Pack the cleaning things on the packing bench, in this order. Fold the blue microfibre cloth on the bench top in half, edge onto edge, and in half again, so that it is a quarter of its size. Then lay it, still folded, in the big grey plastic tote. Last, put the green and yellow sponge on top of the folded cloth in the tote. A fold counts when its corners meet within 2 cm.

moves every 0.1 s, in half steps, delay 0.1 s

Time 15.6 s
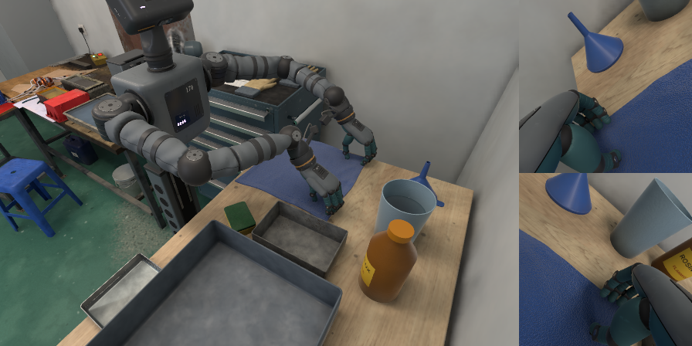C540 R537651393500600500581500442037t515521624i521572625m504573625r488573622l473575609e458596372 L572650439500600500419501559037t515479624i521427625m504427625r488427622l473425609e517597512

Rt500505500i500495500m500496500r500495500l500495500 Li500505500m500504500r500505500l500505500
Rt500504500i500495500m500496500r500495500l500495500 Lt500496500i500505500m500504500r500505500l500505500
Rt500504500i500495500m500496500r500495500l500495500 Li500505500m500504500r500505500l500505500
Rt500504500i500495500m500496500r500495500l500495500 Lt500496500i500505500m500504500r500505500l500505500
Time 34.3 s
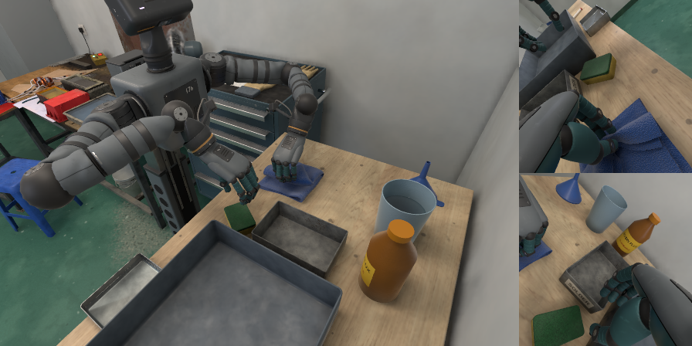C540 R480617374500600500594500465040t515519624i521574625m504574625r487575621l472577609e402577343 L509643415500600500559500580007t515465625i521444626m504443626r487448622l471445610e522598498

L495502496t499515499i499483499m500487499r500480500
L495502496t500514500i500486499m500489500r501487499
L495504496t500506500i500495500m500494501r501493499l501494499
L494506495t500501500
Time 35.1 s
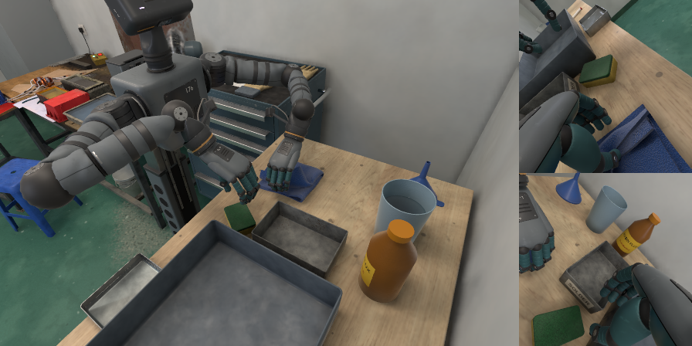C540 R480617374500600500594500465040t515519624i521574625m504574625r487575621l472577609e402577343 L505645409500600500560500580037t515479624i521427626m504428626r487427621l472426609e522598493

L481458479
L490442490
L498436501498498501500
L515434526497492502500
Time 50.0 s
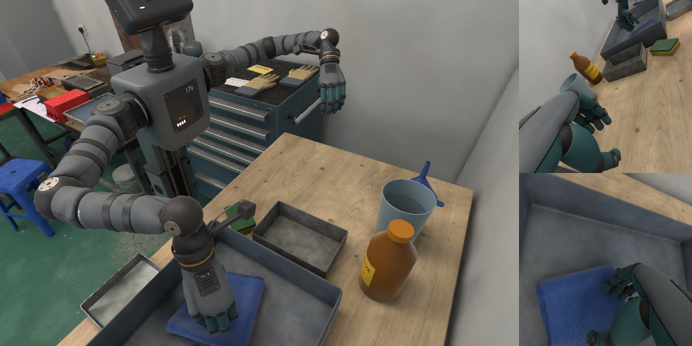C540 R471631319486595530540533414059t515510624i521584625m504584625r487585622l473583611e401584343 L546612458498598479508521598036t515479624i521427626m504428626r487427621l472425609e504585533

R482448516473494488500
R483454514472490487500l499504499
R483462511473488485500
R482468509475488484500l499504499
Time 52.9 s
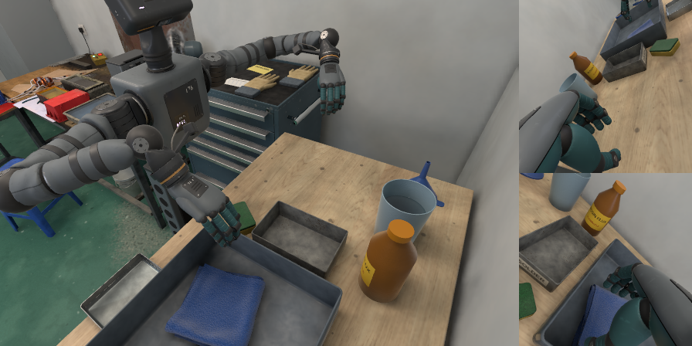C540 R470616351500600500592500460076t515502624i521592625m504592625r487593622l473593608e382582346 L546612458498598479508521598036t515479624i521427626m504428626r487427621l472425609e505586533

R507508555500464500500
R507510555500464500500
R507510555502464499500
R507512555502464499500
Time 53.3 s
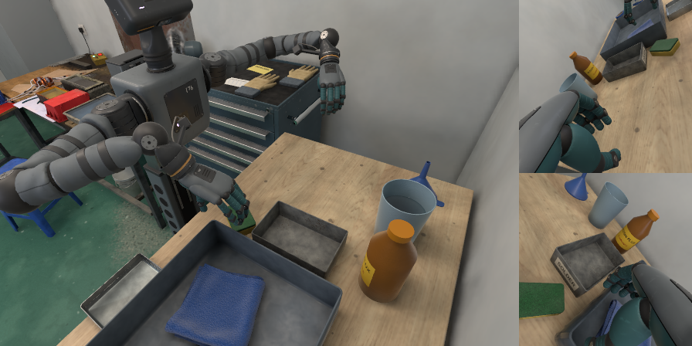C540 R472618363500600499599500487076t515502624i521592625m504592625r487593622l473593608e385582345 L546612458498598479508521598036t515479624i521427626m504428626r487427621l472425609e505586533

R506516553500466500500
R506520553500466500500
R507524555500464500500
R507526551501466502500e529502495
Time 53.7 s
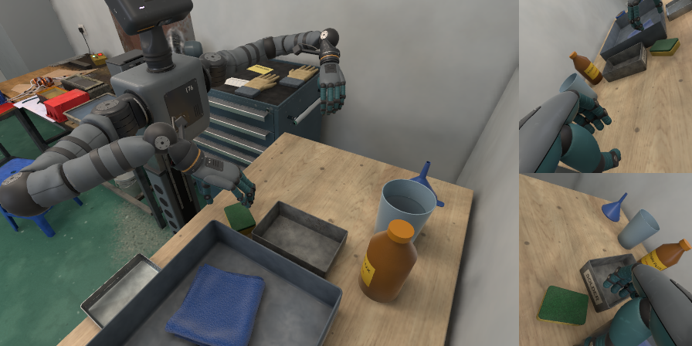C540 R474623377500600499598500518076t515502624i521592625m504592625r487593622l473593608e390584344 L546612458498598479508521598036t515479624i521427626m504428626r487427621l472425609e505586533

R506524544502472499500
R502516529502482499500
R497508512500492500500
hold
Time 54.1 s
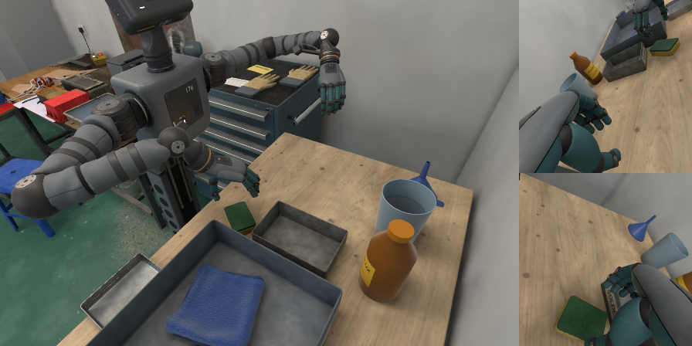C540 R475627383500600500595500532076t515502624i521592625m504592625r487593622l473593608e394584343 L546612458498598479508521598036t515479624i521427626m504428626r487427621l472425609e505586533

R497500500
Ri500499500m500499500r500499500l500501500
R498516497t500498500i500502500m500502500r500502500l500503499
R498540497
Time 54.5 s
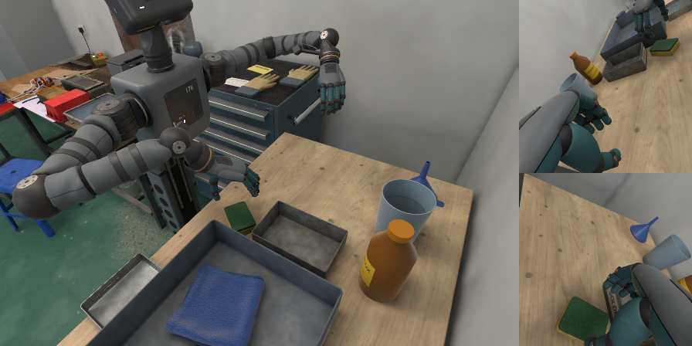C540 R475628383500600500595500532076t515501624i521592625m504592625r487593622l472594607e394585343 L546612458498598479508521598036t515479624i521427626m504428626r487427621l472425609e505586533

R496554495
R495558496
R496554498
R497544500
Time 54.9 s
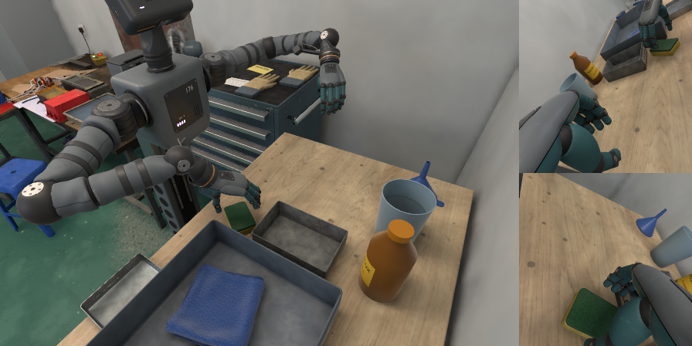C540 R475641383500600500595500532079t515500624i521594625m504594625r487594622l472596607e393589343 L546612458498598479508521598036t515479624i521427626m504428626r487427621l472425609e505586533

R498536501
R498534501
R497524500
R497510500
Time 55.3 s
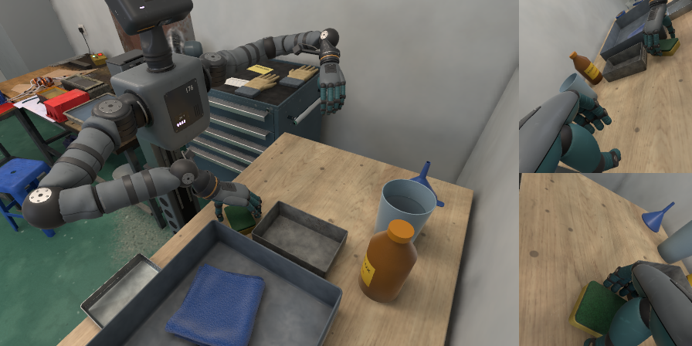C540 R475648383500600500595500532079t515500624i521594625m504594625r487594622l472596607e394592344 L546612458498598479508521598036t515479624i521427626m504428626r487427621l472425609e505586533

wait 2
Rt500502500i500499500m500499500
Rt500508500i500493500m500493500r500495500l500495502
Rt500513500i500487500m500488500r500489500l500489502
Rt500507500i500488500m500488500r500489500l500489502
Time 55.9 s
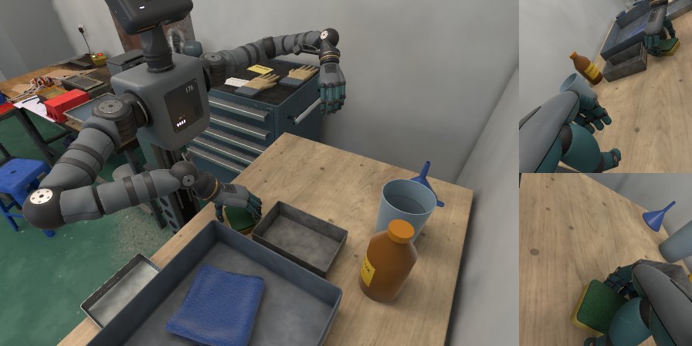C540 R475648383500600500595500532066t515506624i521587625m504588625r487590622l473590609e394592344 L546612458498598479508521598036t515479624i521427626m504428626r487427621l472425609e505586533

Rt500506500i500494500m500495500r500496500
Rt500502500i500499500m501500500r500494500l500496500
Rt500510500i500497500m500499500r500494500l500496500
Rt501516499i500493500m500497500
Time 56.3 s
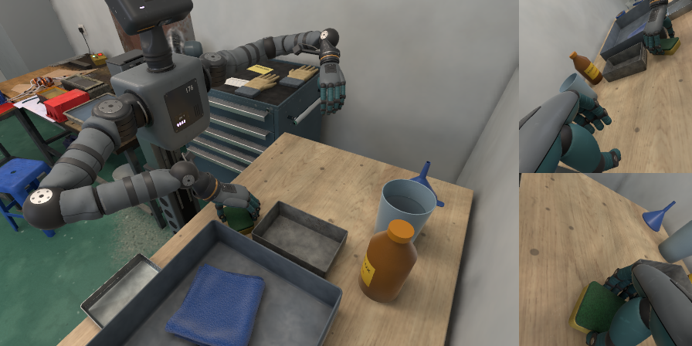C540 R475648383500600500595500532059t515509624i521583625m504584625r487582622l473582609e394592344 L546612458498598479508521598036t515479624i521427626m504428626r487427621l472425609e505586533

Rt501520498i500490499m500495499
R497484500t500518498i500490499m500495499r501495500l500497500
R497462500t500513498m500494499r501494500l500496500
R498442501t499508499m500495500r500493499l500495500
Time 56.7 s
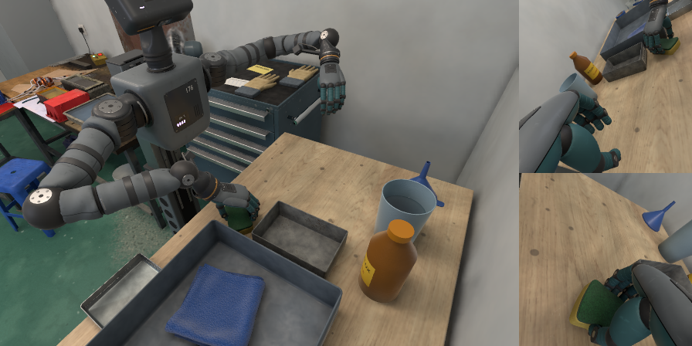C540 R475646382500600500595500532044t516520624i521577625m504580624r487579622l472579609e393591344 L546612458498598479508521598036t515479624i521427626m504428626r487427621l472425609e505586533

R497432500t499504500i500496500r500494499l500496500
R495424491500508500500t499502500r500494499l500497500
R494418479500520500500t499502500l500497500e493468498
R495430474500524500500t499503500i500498500e492468503
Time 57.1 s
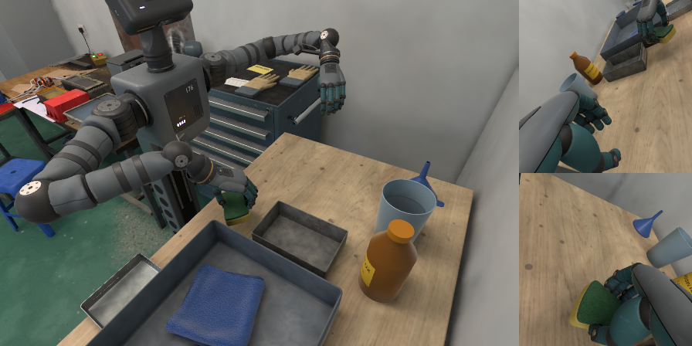C540 R475630381500600500596500528044t516517624i521576625m504577625r487574622l472574609e392585344 L546612458498598479508521598036t515479624i521427626m504428626r487427621l472425609e504585533

R496448475500522500500t499503500
R496470482501516502500
R497486492t499504499m500499500
Ri500498500
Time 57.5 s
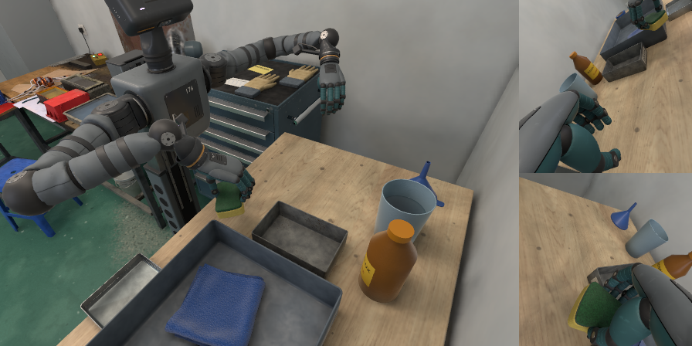C540 R475620377500600500599500514047t516514625i521576625m504577625r487574622l472573609e391582344 L546612458498598479508521598036t515479624i521427626m504428626r487427621l472425609e505586533

hold
Rt499505500
R496500485499506498500i500498500
R495498461499516498500t499505500
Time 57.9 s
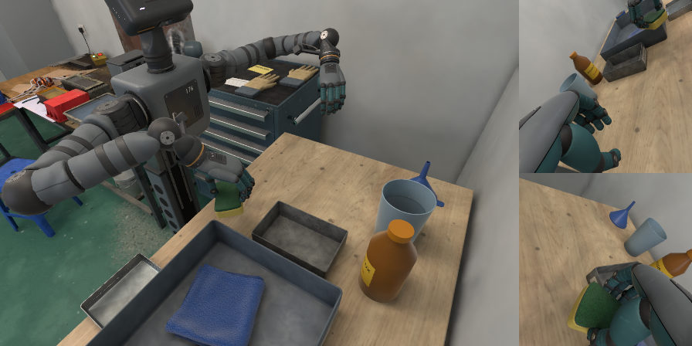C540 R475620375500600500599500512049t516513625i521577626m504577625r487574622l472573609e390582344 L546612458498598479508521598036t515479624i521427626m504428626r487427621l472425609e505586533

R492496435500524500500
R490496419500528500500
R488496410500532500500
R489496405500532500500
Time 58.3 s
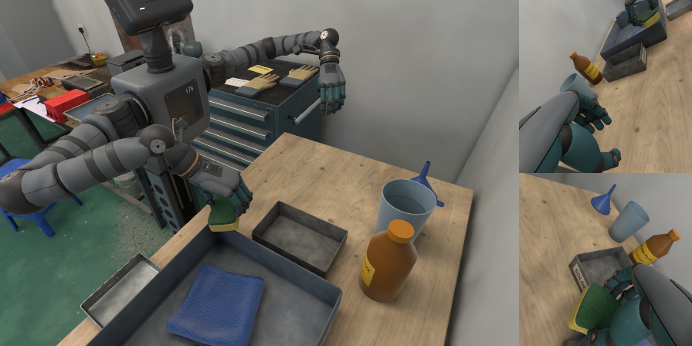C540 R473619361500600500600500494049t516513625i521577626m504577625r487573622l472573609e384583345 L546612458498598479508521598036t515479624i521427626m504428626r487427621l472425609e505586533

R491498403500528500500
R489498402500524500500
R488508406499520498500
R488526410499516498500
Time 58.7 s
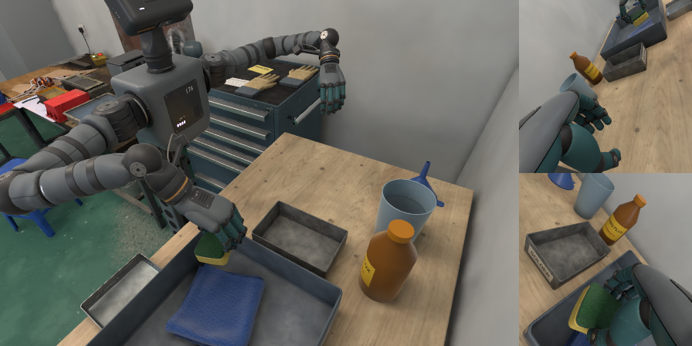C540 R472619339500600501596500473049t516513625i521577626m504577625r487573622l472573609e382584346 L546612458498598479508521598036t515479624i521427626m504428626r487427621l472425609e505586533

R491544423497512500500
R492556438498508501500
R495554461
R498544484499502498500
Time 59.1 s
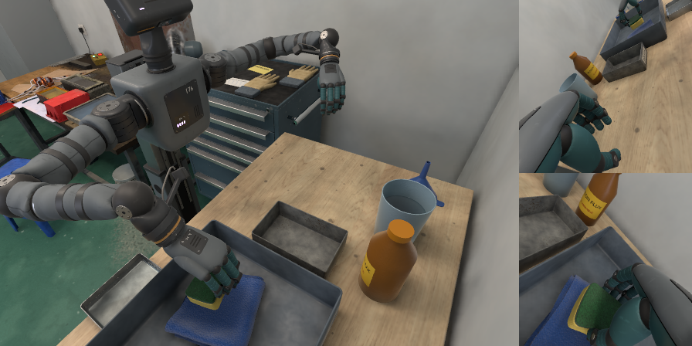C540 R470630323499600501594501466049t516513625i521577626m504577625r487573622l472573609e382586346 L546612457498598479508521598036t515479624i521427626m504428626r487427621l472425609e505586533

R498536497
R498532501
R498530501
R498528501
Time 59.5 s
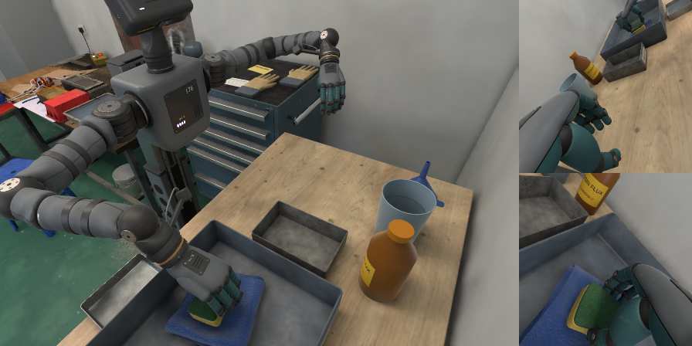C540 R470638322500600500594500465049t516513625i521577626m504577625r487573622l472573609e382588346 L546612458498598479508521598036t515479624i521427626m504428626r487427621l472425609e505586533

R498522501e506500498
Re506496498
hold
hold
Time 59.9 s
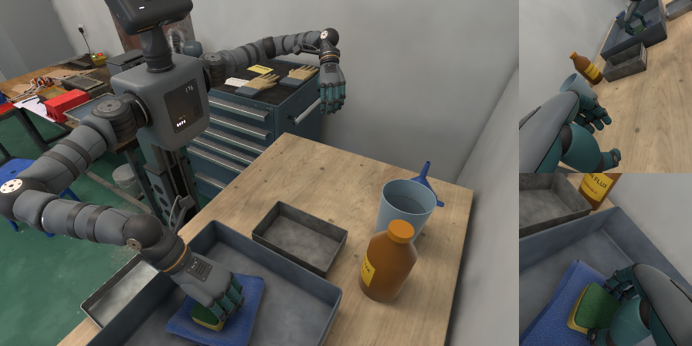C540 R470642322500600500594500465049t516513625i521577626m504577625r487573622l472573609e382587346 L546612458498598479508521598036t515479624i521427626m504428626r487427621l472425609e504586533

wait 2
Rt499505500i500499500m500500501r500498500l500501500
Rt499501500i500503500m500504501r500504501l500504501
Rt499494500i500510500m500511500r500513501l500515500
Rt499490500i500514500m500514500r501515500l501517499
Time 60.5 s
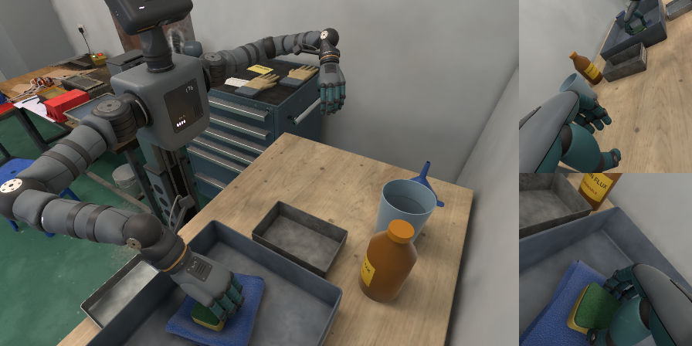C540 R470642322500600500594500465057t515510625i521581626m504582626r487579623l472579610e382587346 L546612458498598479508521598036t515479624i521427626m504428626r487427621l472425609e504586533

Rt500490499i500512499r501515499
hold
R498494501t500498500i500502500r500504499l500504499
R498476501
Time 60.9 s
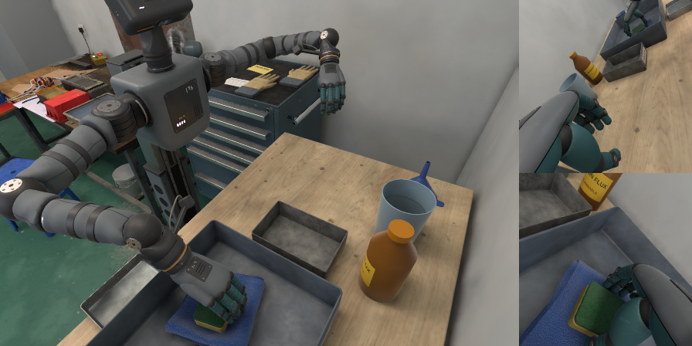C540 R470641322500600500594500465077t515501624i521593625m504592626r488594622l473592608e382587346 L546612458498598479508521598036t515479624i521427626m504428626r487427621l472425609e504586533

R498456501
R497444502
R495436504
R492428509499502498500
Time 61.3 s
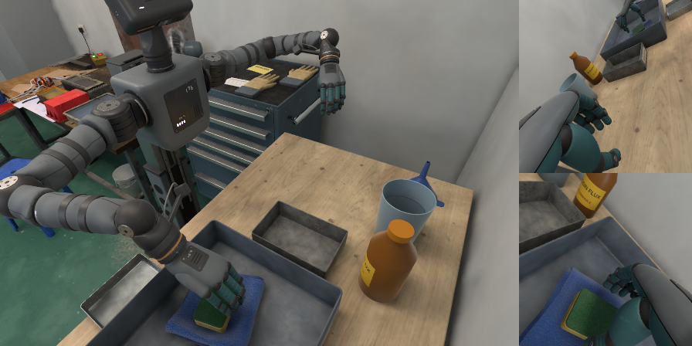C540 R470630322500600500594500465076t515501625i521593626m504592626r488593621l473593608e382585346 L546612458498598479508521598036t515479624i521427626m504428626r487427621l472425609e504586533

R486422518499504496500
R477426528497508492500
R470434533495510491500
R473450531498508491500
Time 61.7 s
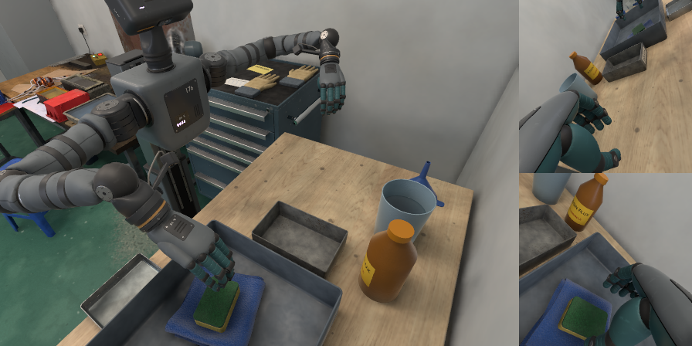C540 R465612328506600497591493460076t515501625i521593626m504592626r488593621l473593608e376583348 L546612458498598479508521598036t515479624i521427626m504428626r487427621l472425609e504586533

R482468522499506496500
R491486512499504498500
hold
hold
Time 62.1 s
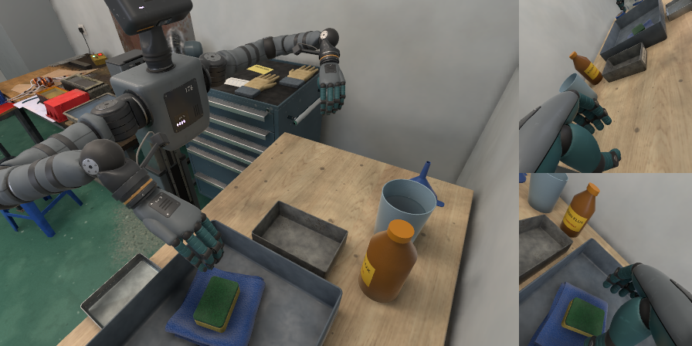C540 R463609330508600496590491457076t515501625i521593626m504592626r488593621l473593608e374583349 L546612458498598479508521598036t515479624i521427626m504428626r487427621l472425609e505586533

hold
hold
hold
hold
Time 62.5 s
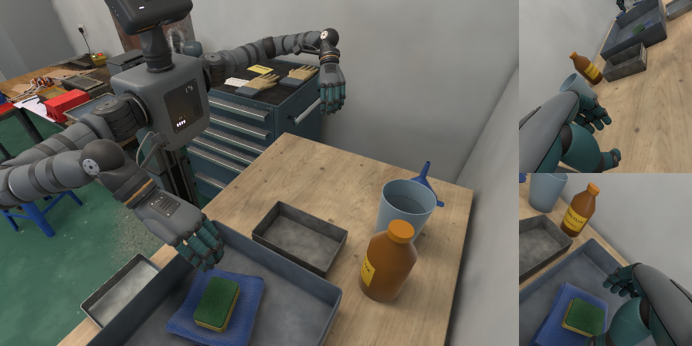C540 R463609330508600496590491457076t515501625i521593626m504592626r488593621l473593608e374583349 L546612458498598479508521598036t515479624i521427626m504428626r487427621l472425609e505586533

hold
hold
hold
hold
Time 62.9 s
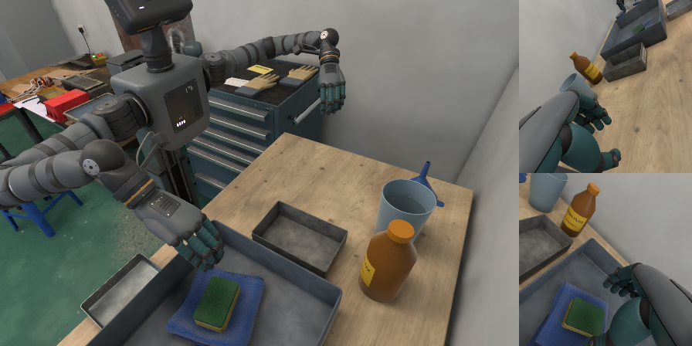C540 R463609330508600496590491457076t515501625i521593626m504592626r488593621l473593608e374583349 L546612458498598479508521598036t515479624i521427626m504428626r487427621l472425609e505586533

done
